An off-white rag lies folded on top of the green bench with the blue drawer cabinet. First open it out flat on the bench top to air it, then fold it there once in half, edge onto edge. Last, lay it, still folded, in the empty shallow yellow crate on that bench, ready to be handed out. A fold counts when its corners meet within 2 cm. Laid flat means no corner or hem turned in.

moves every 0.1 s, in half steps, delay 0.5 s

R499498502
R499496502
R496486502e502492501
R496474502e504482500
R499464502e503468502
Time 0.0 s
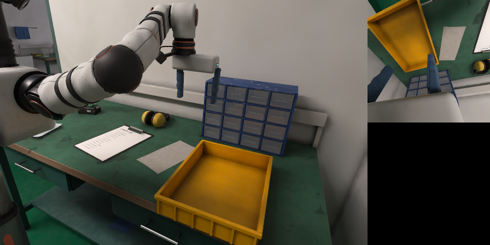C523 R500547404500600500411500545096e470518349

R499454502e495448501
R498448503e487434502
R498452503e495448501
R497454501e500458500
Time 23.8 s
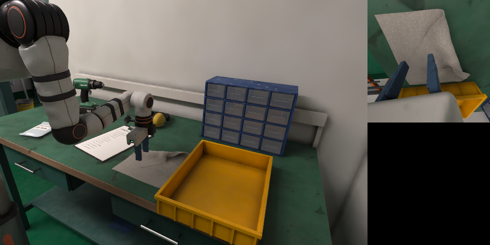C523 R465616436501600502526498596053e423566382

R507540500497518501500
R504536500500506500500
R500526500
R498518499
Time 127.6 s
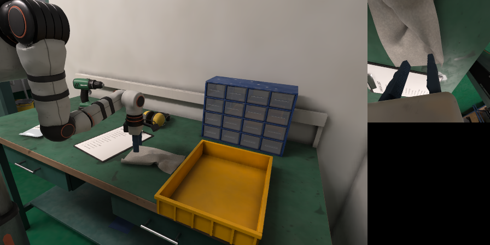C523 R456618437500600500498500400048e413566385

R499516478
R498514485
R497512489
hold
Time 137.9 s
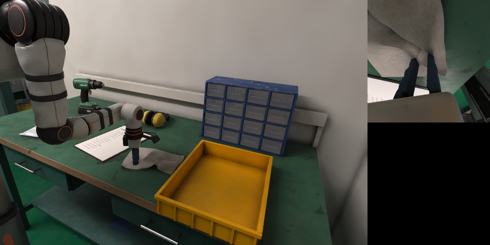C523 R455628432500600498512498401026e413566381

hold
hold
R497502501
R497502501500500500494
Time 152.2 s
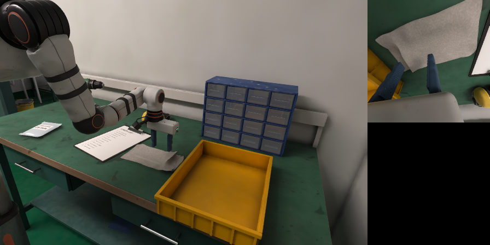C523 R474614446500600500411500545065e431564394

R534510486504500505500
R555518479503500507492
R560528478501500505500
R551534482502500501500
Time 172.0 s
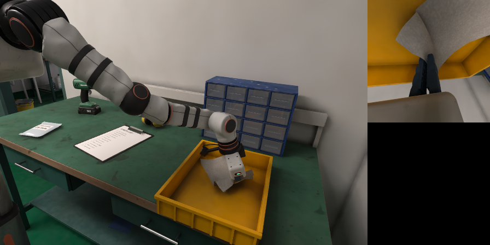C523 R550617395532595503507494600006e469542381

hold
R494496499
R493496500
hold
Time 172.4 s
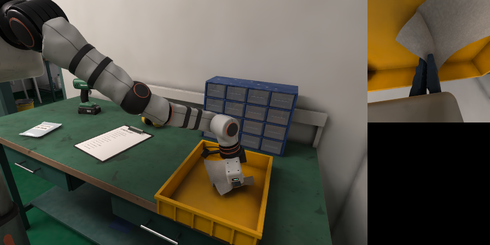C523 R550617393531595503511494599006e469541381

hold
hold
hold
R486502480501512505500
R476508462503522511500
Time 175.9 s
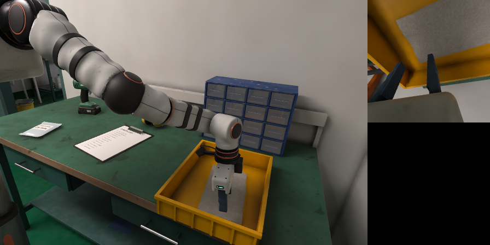C523 R537612374512599499534497594062e470531355

R464414513486494527500
R455430517486494531505
R443438524483492532500
R432440531480490532508
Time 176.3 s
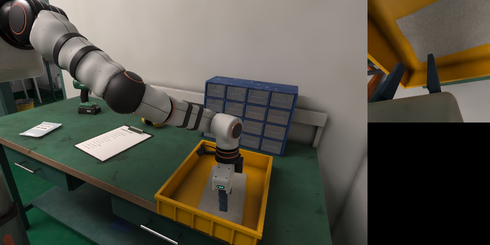C523 R537609375509600498533499594062e471527354

R418442535478488529500
R413450536478488524500
R440468522485492517500
hold
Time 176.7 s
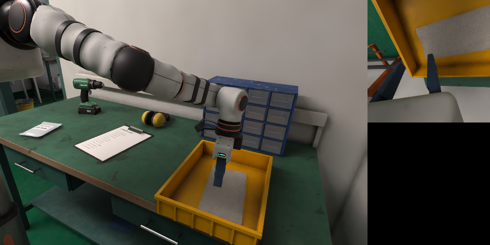C523 R528593379489598486527516595067e475518355

R494498499
hold
hold
hold
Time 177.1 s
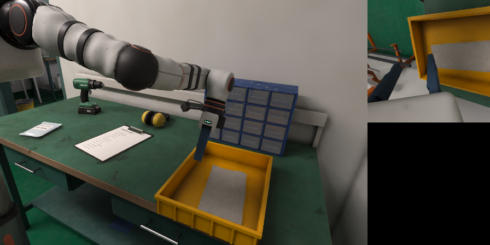C523 R513583386475592471516534593070e476520357

hold
hold
hold
hold
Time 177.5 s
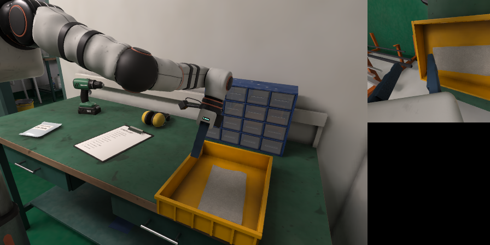C523 R513583385474592471515534593070e476520357

hold
hold
hold
hold
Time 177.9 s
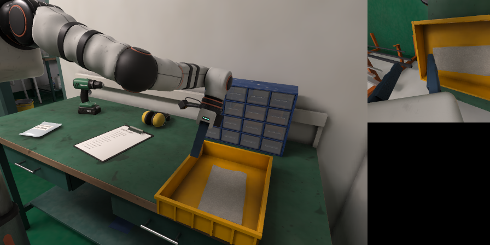C523 R512583385474592471515534593070e476520357

hold
hold
hold
hold
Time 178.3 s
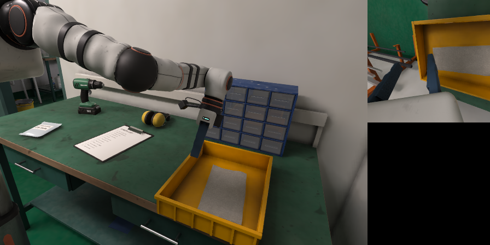C523 R512583385474592471515534593070e476520357

hold
hold
hold
hold
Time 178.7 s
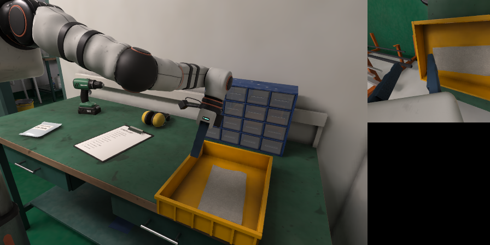C523 R512583385474592471515534593070e476520357

done
